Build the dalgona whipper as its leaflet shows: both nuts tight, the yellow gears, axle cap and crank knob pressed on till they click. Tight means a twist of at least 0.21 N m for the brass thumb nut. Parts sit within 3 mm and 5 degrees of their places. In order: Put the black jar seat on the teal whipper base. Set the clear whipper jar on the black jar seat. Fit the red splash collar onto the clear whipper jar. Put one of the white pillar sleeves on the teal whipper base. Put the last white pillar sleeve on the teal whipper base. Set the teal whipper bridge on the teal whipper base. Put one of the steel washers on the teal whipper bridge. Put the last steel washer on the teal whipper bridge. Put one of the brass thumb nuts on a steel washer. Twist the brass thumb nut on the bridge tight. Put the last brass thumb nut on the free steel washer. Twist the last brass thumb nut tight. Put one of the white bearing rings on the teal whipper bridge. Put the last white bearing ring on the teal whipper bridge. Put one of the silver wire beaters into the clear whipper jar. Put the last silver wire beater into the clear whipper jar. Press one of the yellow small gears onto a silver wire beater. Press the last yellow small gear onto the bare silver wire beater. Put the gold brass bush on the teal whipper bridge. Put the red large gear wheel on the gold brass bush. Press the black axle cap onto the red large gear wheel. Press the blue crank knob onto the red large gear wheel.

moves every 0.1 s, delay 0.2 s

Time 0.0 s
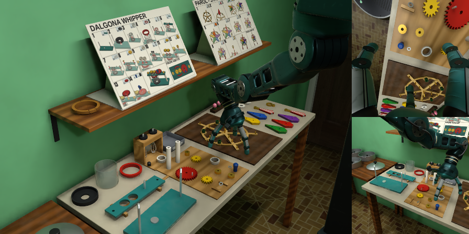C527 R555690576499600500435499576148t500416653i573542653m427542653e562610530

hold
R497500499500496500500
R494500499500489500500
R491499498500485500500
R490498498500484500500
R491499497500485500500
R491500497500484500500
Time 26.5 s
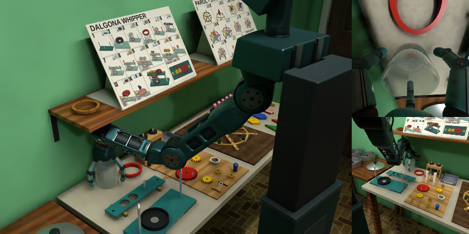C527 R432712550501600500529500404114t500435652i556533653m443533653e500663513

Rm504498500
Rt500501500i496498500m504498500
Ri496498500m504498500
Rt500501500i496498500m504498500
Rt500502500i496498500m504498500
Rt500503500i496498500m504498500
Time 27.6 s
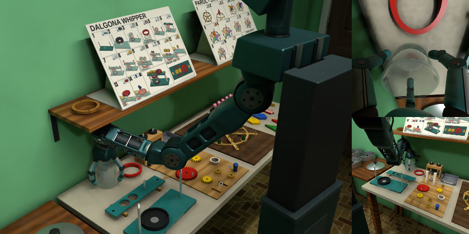C527 R432713550501600500529500404090t500445652i545526653m455526653e500663513

Rt500505500i500500499m501500500
Rt500502500i497498500m503498500
Rt500507499i489494498m510494498
Rt500512498i482490497m517490497
Rt500514498i481489496m519489496
Rm518490496
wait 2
R503493498501499501500
R507488495503498503500
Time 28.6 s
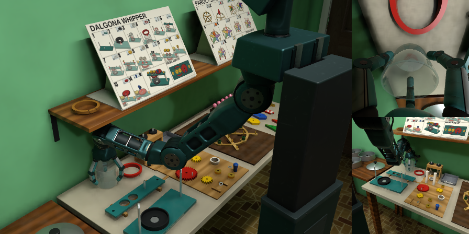C527 R432713550501600500529500404082t500450652i542525652m458524652e500663513

R512488489504497504500
R516490484504496504500
R518491481505496505500
R518492481505495505500
R516493482503494503500
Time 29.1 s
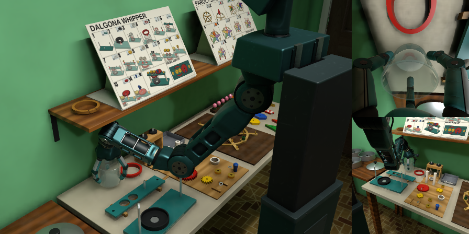C527 R438707545494600506533508406082t500450652i542525652m458524652e510672508

R514493484502493501500
R512493484502492500500
R512492484502492500500
R512493483501490499500
R513494483500489497500
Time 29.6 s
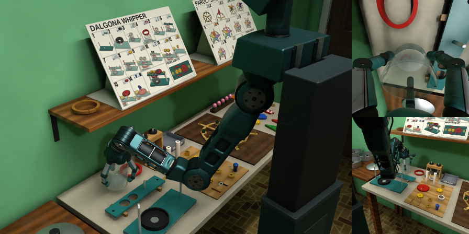C527 R445703535488599511544515412082t500450652i542525652m458524652e520678502

R513494482499488496500
R513494481499488496500
R514494481499488497500
R515495482499488497500
R517498483498487496500
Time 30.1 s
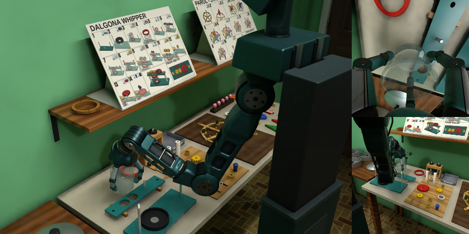C527 R453700526491599509563512423082t500450652i542525652m458524652e526680500

R519501482497487496500
R519501482497487496500
R519501481498487496500i482490496m518491496
R518501481498487495500m518491496
R518501482497488496500i482490497m518491497
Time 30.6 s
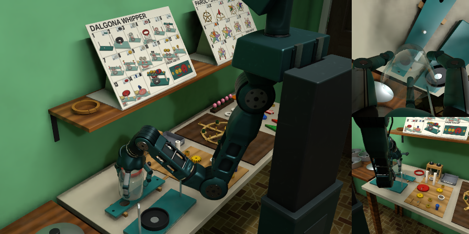C527 R463699516496600504580505440082t500450652i542525652m458524652e533683498

R519502479498490497500i482490497m518491497
R520502475499492499500i482490497m518491497
R521503473499493500500m518491496
R520504474500493500500i482491496m518491496
R520505475500493500500m518491496
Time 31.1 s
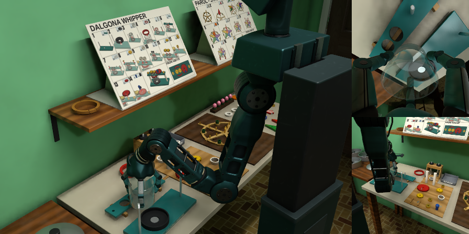C527 R473700504500600501590500457082t500450652i542524652m458524652e542685496

R518505477499494499500m518491496
R511503485499496499500i482491497m518491497
Ri482491497m518491497
Ri482491497m518491497
Rm518491496
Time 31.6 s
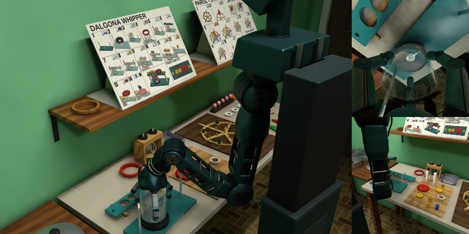C527 R482703493501600501594500467082t500450652i542524652m458524652e550685495

R500500500m518491496
R501502500m518491496
R502504500i482491496m518492496
R502505500i482491496m518492496
R501505500i482491497m518492497
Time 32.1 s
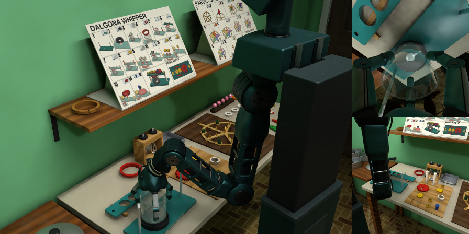C527 R482703493501600501594499467082t500450652i542524652m458524652e551685496

R500504499i482491497m518492497
R500504499i482491497m518492497
R500505500i482491497m519492496
R500505501i482491497m519492496
R500504501i482491496m519492496
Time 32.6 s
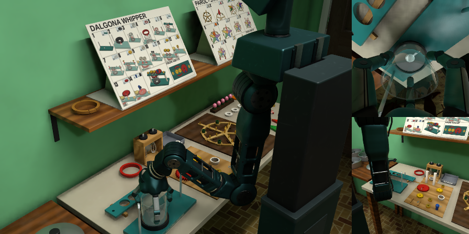C527 R482706493501600501594499467082t500450652i542524652m458524652e553686496

R500503500i482491496m519492496
R500503500i482491497m519492496
R501503500i482491497m519492497
R500500500i482491497m519492497
Ri482491497m519492497
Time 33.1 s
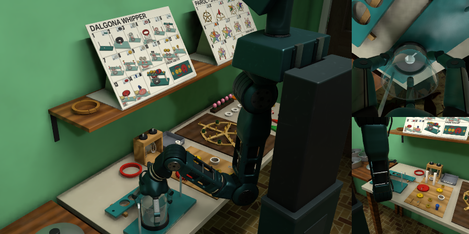C527 R482707493500600501594500466082t500450652i542524652m458524652e554686496

Ri482491496m519492496
Ri481491496m519492496
Ri481491496m519492496
Ri482491497m519492497
Rt500510499i486493498m514494498
Rt500503500i495498500m505498500
Rt500499500i501500500m499500500
Rt500499500
Rt500498500i501501500m499501500
Rt500498500i502501500m498501500
Rt500495500i505503500m495503500
Rt500490500i509505500m490506500
Rt500489500i511506500m489506500
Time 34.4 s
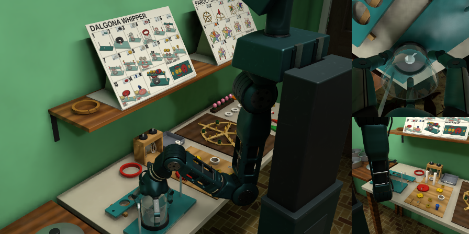C527 R482708493501600501594499467090t500446652i546526653m455526653e553686496

hold
hold
hold
hold
hold
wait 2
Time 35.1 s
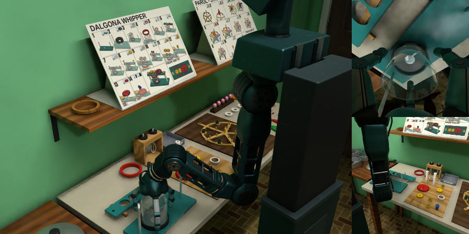C527 R482707493501600501594499467113t500435652i556533653m444532653e553686496

R500498500
R500492500e501492500
R500483500e501483500
R500477500e500478500
R501473500e498478500
R500475500e498479500
R500479500e500479500
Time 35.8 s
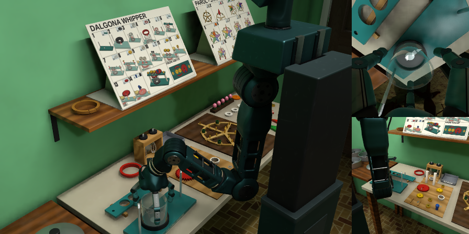C527 R482699493501600501594499467113t500435652i556533653m444532653e553677496

R500482500e502479500
R500486500e505479501
hold
hold
hold
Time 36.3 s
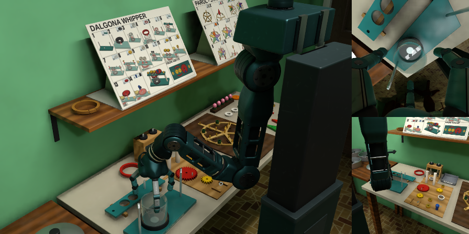C527 R482689493501600501594499467113t500435652i556533653m444532653e554667496

hold
hold
R492498509500504500500t500499500m499501500
R484498518500509500500i501501500
R481498522500510500500t500498500m498501500
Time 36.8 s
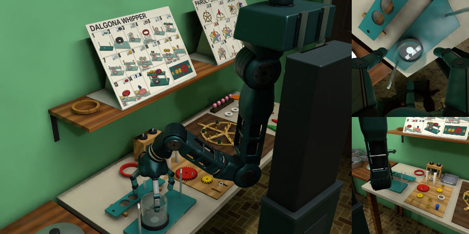C527 R482689493501600501594499466113t500435652i556533653m444532653e552667496

R481498522500510501500t500498500i502501500
R481498522501510501500
R482499522501510500500
R484504518500510500500
R486509514500511500500
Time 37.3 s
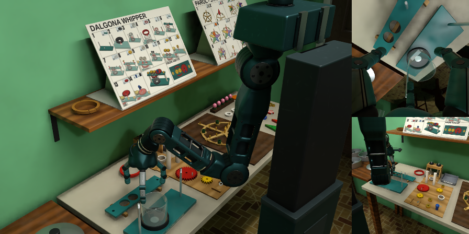C527 R471688505500600501586500449118t500433653i558534653m442533653e541666496

R486511513501511500500
R487511513501511500500
R488511513500511501500
R488512513500511501500
R488512512501511500500
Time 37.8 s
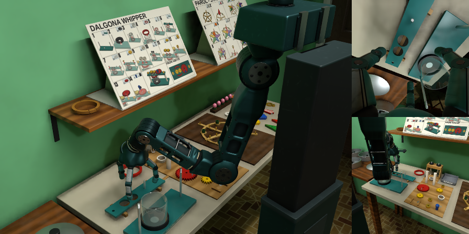C527 R464693513501600500574499432118t500433653i558534653m442533653e535665498

R488511512501511500500
R488511512500512500500
R488510513500512501500
R489510514500512501500
R490510514500512500500
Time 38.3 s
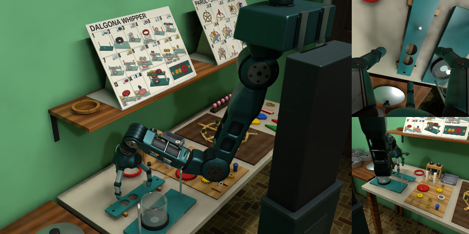C527 R457700519501600500557499418118t500433653i558534653m442533653e529663499

R491511514500513500500
R491511514501513500500
R490511513501512500500
R491510514500512500500
R491507518500511501500
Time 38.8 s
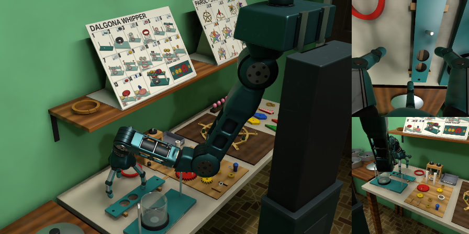C527 R452706527501600500536500407118t500433653i558534653m442533653e521660501

R492504522501510501500
R494503525500509500500
R495502526500509500500
R494502527500509500500
R495503527501509500500
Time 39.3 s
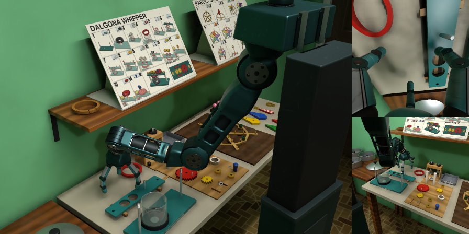C527 R447709538501600500517499402118t500433653i558534653m442533653e514656506

R500502528501506500500
R506501529
R509501528500501500500
R511501527
R513501526
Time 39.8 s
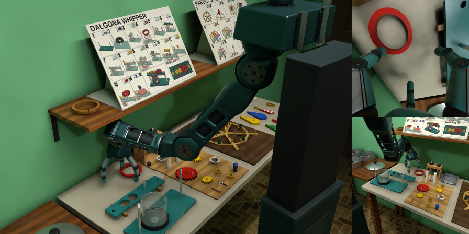C527 R447710553501600500507500400118t500433653i558534653m442533653e510652513

R514501524
R509501515
R503500505
hold
hold
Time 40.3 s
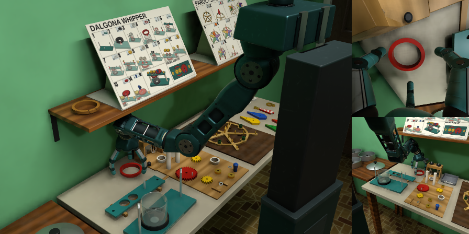C527 R453711565501600500506500400118t500433653i558534653m442533653e513653517

hold
hold
R501502502500501500500
R502503503
R502504503
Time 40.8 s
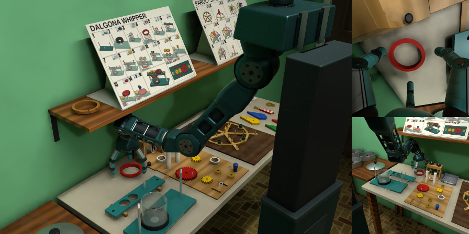C527 R453711565501600500506500400118t500433653i558534653m442533653e513653517

R502505503499500501500
R502505502
R501505502500500500500
R500506501
R499506500
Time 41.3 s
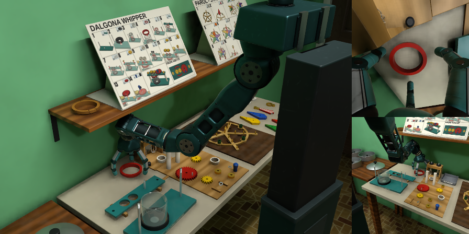C527 R454714566501600499505499400118t500433653i558534653m442533653e513653518

R499504500
hold
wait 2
Rt500507500i496498500m504498500
hold
Rt500505500i496498500m504498500
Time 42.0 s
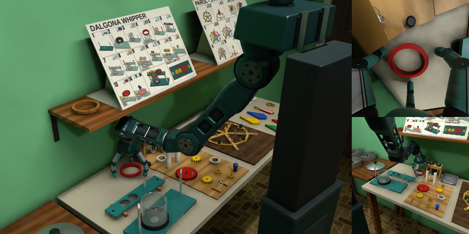C527 R454715566501600499505499400116t500434653i558533653m443533653e513653518

Ri496498500m504498500
Ri496498500m504498500
Rt500501500i496498500m504498500
Rt500503500i496498500m504498500
Rt500503500i496498500m504498500
Rt500503500i496498500m504498500
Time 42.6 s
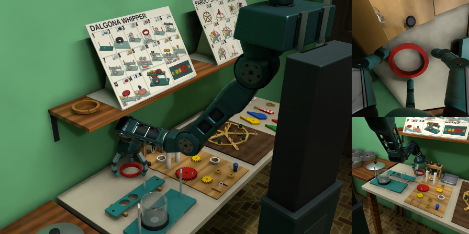C527 R454716566501600499505499400102t500440653i551529653m449529653e513653518

Rt500503500i496498500m504498500
Rt500503500i496498500m504498500
Rt500503500i496498500m504498500
Rt500504500i496498500m504498500
Rt500499500i499500500m504498500
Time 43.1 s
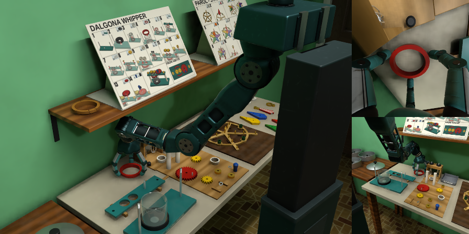C527 R454716566501600499505499400091t500444652i546526653m455526652e513653518

Rt500502500i497498500m503498500
Rt500506500i493496499m507496499
Rt500510500i489493499m510494499
hold
Rt500508499
R499498498
R497492494
R496488491
R496487489
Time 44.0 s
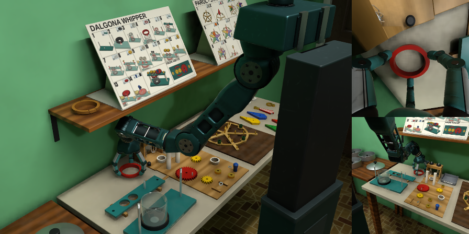C527 R453714565500600499505499400086t500446652i544525652m457525653e513653518

R496490486500499500500
R494494480501497501500
R493497476502496502500
R493499475502496502500
R494499475502496502500
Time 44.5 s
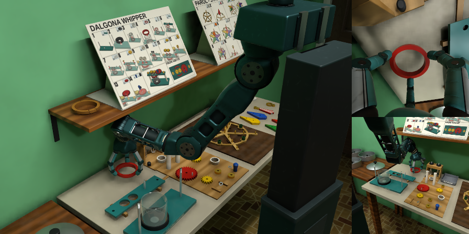C527 R450710556499600501509501400086t500446652i544525652m457525653e514655513

R494499476502496502500
R495498477502495502500
R499496476501492502500
R503494475501489501500
R505493475501489500500
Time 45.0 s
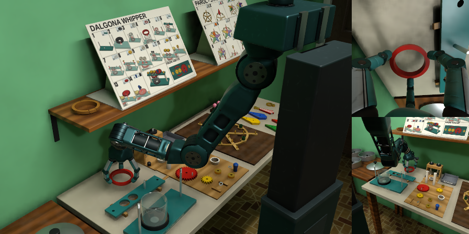C527 R447708543495600505519506402086t500446652i544525652m457525653e518658506

R505493475501489500500
R504493475502488501500
R506491477501488500500
R510487481499488498500
R513485484497487496500
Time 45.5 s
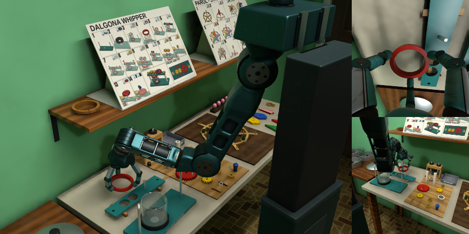C527 R450704530493600506540509409086t500446652i544525652m457525653e526662501

R514485484497487496500
R513485483497487496500
R512486483497487496500
R512486484498487496500
R513487486499487498500
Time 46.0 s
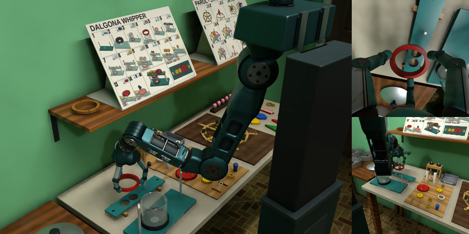C527 R458696520499600501561501421086t500446652i544525652m457525653e530663499

R514488487499486499500
R515489487500486499500
R515490486500486500500
R515490486499486500500
R516492483499488500500
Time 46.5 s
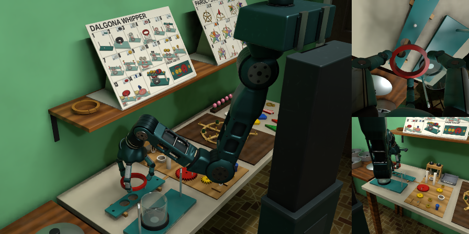C527 R465690513501600501579500439086t500446652i544525652m457525653e536665498

R518496478500490500500
R521500474500492499500
R522501473500493499500
R521501473499493500500
R521502474499492500500
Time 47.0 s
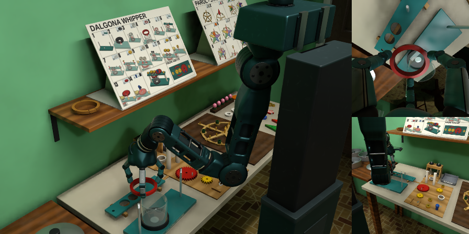C527 R476688501501600501589500455086t500446652i544525652m457525653e546667496

R517502479499494500500
R509501490500497500500
hold
R499500500499500499500
hold
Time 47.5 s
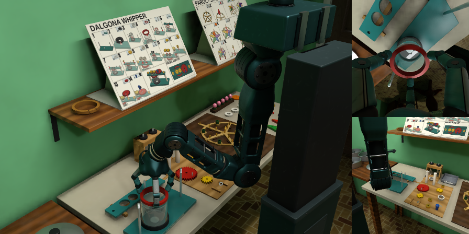C527 R483688492500600501593500463086t500446652i544525652m457525653e553667496

hold
R500501500
R500503500
R500505500
R500505500
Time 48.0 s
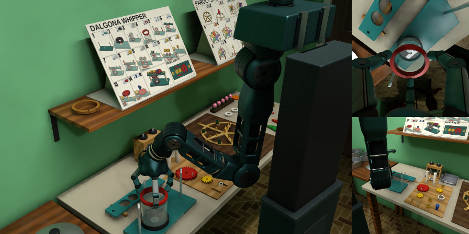C527 R482689492501600500593499463086t500446652i544525652m457525653e553667496

R501505500
R501505500
R500505500
R500505500
R500504500
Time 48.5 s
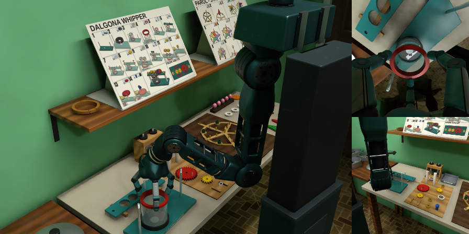C527 R483692492501600500593499463086t500446652i544525652m457525653e555667496

R500500500
hold
hold
hold
hold
hold
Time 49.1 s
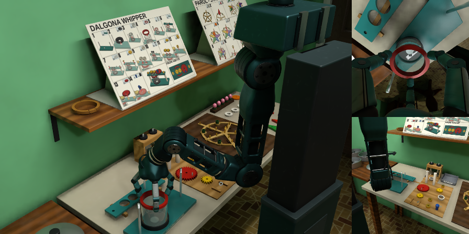C527 R483692492501600500593499463088t500445652i544526653m456525653e555667496

Rt500507500i491495499m509494499
Rt500503500i496498500m504497500
Rt500499500i501500500m499500500
Rt500499500
Rt500498500i501501500m499501500
Rt500498500i502501500m498501500
Rt500496500i504502500m496502500
Rt500493500i509505500m491505500
Rt500495500
Rt500498500i505503500
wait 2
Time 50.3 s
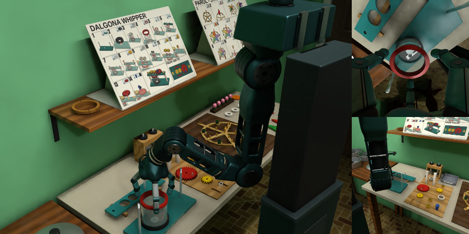C527 R483692492501600500593499463107t500438652i553531653m447530653e555667496

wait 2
R500499499
R500495499e501495500
R500488500e501487500
R500480500e501481500
R500475500e499479500
R500473500e497478499
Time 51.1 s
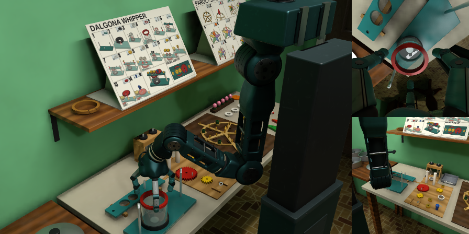C527 R483687492501600500593499463108t500438652i554531653m446531653e555662496

R500476500e499479500
R500479500e500479500
R500479500e500479500
R500479500e501479500
R500479500e500479500
